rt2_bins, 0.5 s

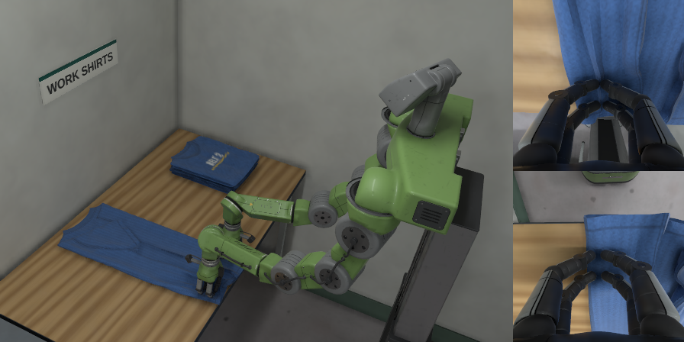R 542 -105 818, 0 0 -100, 1 100 0, 6, tips 18 -11 147, 18 11 147, -18 11 146, -18 -11 147. L 535 79 818, 1 -1 -100, -1 -100 1, 0, tips 18 10 147, 18 -6 146, -18 -4 145, -18 15 145. Base. Camera 45 1124 2195, 27 -76 -59, -92 -39 9

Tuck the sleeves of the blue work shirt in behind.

0 128 128 128 128 128 128 242 128 128 128 128 128 128 128 128 128 128 128 128 128 143 128 128 128 128 255 128 128 128 128 127 128 128 127 128 128 128 128 128 128 128
